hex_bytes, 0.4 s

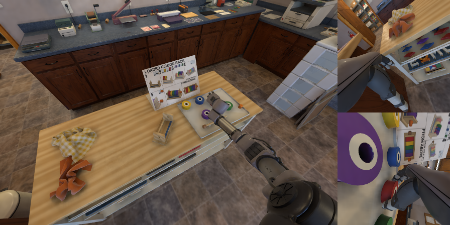R 351 714 652, 58 68 44, -61 0 79, 62, tips 19 12 127, 24 89 127, 5 90 127, -18 121 117, -41 110 98. L -425 722 -200, 0 100 0, 67 0 -74, 96, tips 15 12 123, 26 -105 124, 5 -106 125, -16 -106 122, -40 -102 103. Base. Head -42 52. Camera 746, 0 79 61, 100 0 0

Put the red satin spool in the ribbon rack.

6A8801690800800800815800800800800800800800800800800800800800800800800800800800800800000800800800800800800800800800800800800800800800800800800800800
